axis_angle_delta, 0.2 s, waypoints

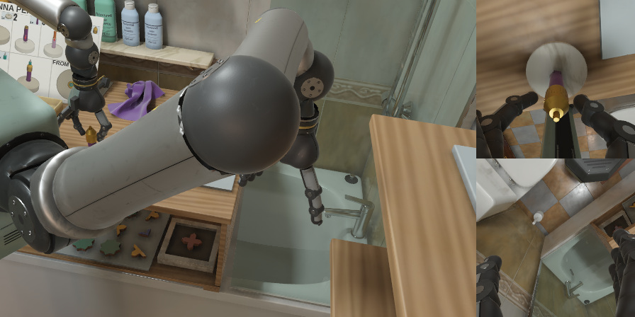R 407 -378 327, 0 0 -100, 0 100 0, 126, tips 0 -75 145, 23 74 147, 0 74 147, -23 74 147. L 407 240 127, 0 1 -100, 30 -95 -1, 41, tips 0 31 145, 23 -97 134, 0 -29 147, -23 -94 136. Base. Camera -133 -687 863, 63 49 -61, 67 -74 10

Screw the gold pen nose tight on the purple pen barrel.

right position: 0.0 0.0 0.0; rotation: -0.56 -0.83 0.05 0.1
left position: -0.1 -0.1 0.0; rotation: 0.00 0.00 1.00 50.2; gripper: 4.2; thumb: 0.0 0.0 0.0; index: 0.0 -0.6 -0.5; middle: 0.0 -0.1 0.0; ring: 0.0 -0.8 -0.6
base: 0.0 0.0 -0.1
